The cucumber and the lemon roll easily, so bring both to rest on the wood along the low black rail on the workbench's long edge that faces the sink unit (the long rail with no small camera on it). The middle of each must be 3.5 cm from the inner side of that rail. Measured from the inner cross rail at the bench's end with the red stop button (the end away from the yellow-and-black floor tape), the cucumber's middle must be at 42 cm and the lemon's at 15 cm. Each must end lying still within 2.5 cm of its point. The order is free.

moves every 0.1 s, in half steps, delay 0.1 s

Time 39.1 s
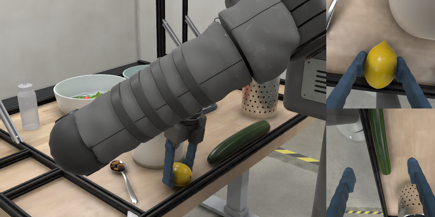C522 R555591524513599488429517568099e624539563 L505633466487598512569500573051e466569388

hold
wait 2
L500500500500500500513
hold
hold
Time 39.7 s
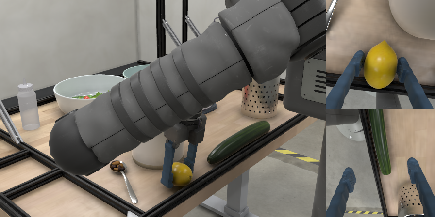C522 R555591524513599488429517568099e624539563 L505633466487598512569500573061e466569388

hold
hold
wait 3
L500494500
L500486497500500500504
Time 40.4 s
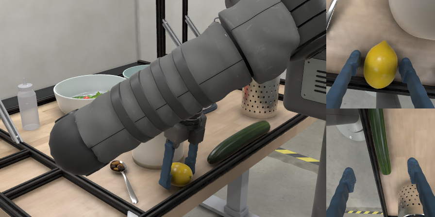C522 R555591524513599488429517568099e624539563 L505633466487598512569500573074e466569388

L500470497
L501454496500500500510
L501434496
L500420494500500500510
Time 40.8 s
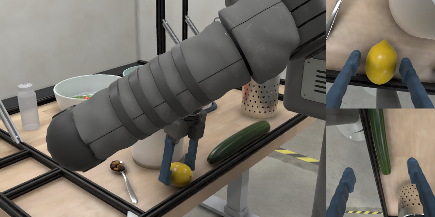C522 R555591524513599488429517568099e624539563 L505629465487598512569500573081e465567389

L496412493e475448514
L490410490500500500508
L483410486
L479410482497500500507
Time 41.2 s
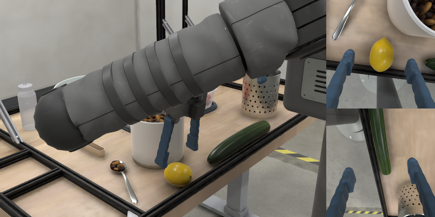C522 R555591524513599488429517568099e624539563 L505617464487598513569500573096e461559390

L473414479
L469420478497500500505
L469434478
L471446478e490460468
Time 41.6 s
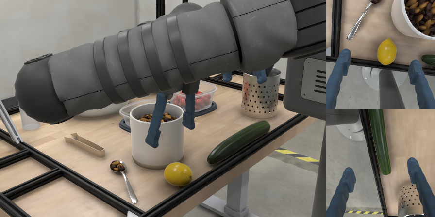C522 R555591524513599488429517568099e624539563 L500600461487598512569500573111e456546388

L479462485
L484474490
hold
hold
